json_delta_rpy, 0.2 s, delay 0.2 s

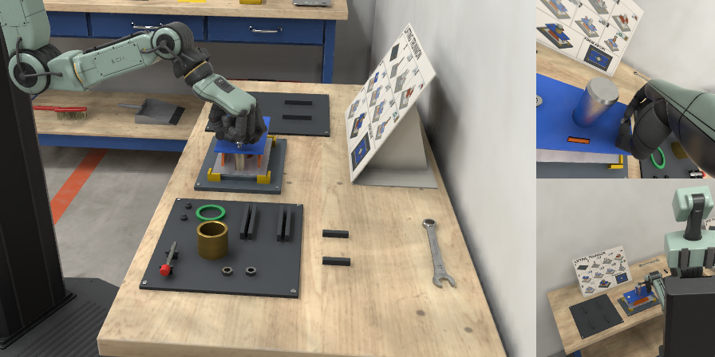R 568 143 940, 8 2 -100, 99 11 8, 5, tips 23 38 128, 25 71 130, 8 53 80, -14 50 70. Base. Camera 1238 -873 1512, -45 76 -47, 86 51 1

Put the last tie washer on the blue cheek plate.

{"arm": {"position": {"x": 1.3, "y": -0.1, "z": 0.1}, "grip": 0.00, "middle": {"middle_x": 0.0, "middle_y": 1.0, "middle_z": -0.8}}}
